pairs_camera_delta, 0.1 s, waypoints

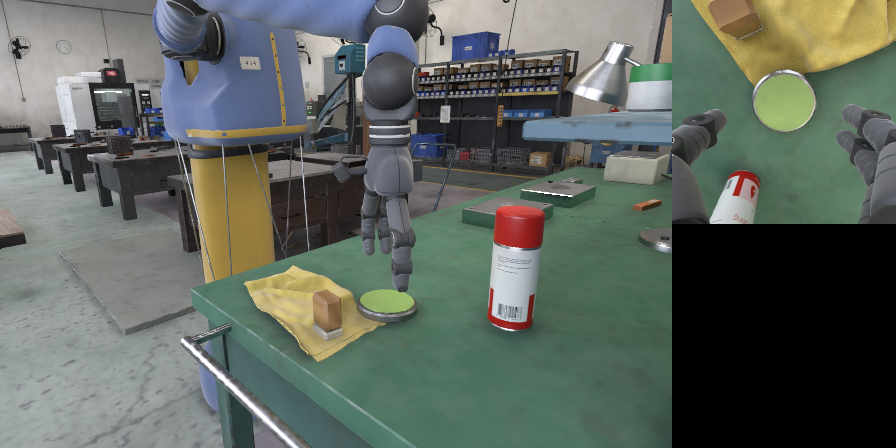R 82 54 652, 2 96 28, -14 -28 95, 121, tips 0 -73 176, 15 71 178, -15 71 178. Camera 1175, -3 -96 -28

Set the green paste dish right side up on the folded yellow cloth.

position x=+0 y=+33 z=+9 grip=+1 thumb thumb_x=+0 thumb_y=+0 thumb_z=+0 index index_x=+0 index_y=+0 index_z=+0 middle middle_x=+0 middle_y=+0 middle_z=+0
